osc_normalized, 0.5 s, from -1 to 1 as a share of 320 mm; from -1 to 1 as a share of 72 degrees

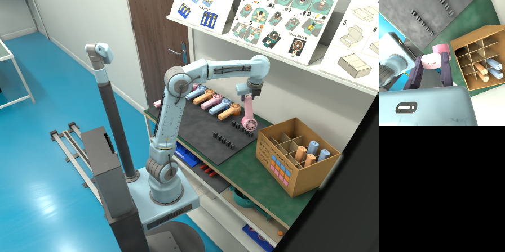R 529 -3 343, 11 30 -95, 95 -30 2, 35. Base. Camera -178 -881 1085, 32 71 -63, 89 -46 -7

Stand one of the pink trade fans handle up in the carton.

[0.055, -0.451, 0.034, 0.097, -0.078, -0.455, 0.97, 0.000, 0.000, 0.000]
